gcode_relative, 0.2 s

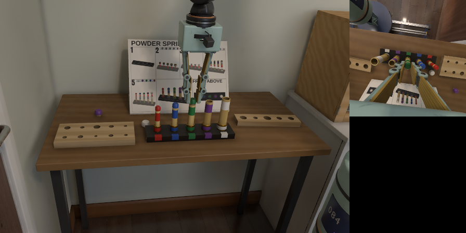R 528 -360 958, 0 0 -100, 100 0 0, 23. Base. Camera 766 509 1368, -18 -86 -48, -98 17 6

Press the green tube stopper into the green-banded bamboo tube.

G91 G1 X0.3 Y-0.1 Z-3.4 A0.0 B0.0 C0.0 S0.5
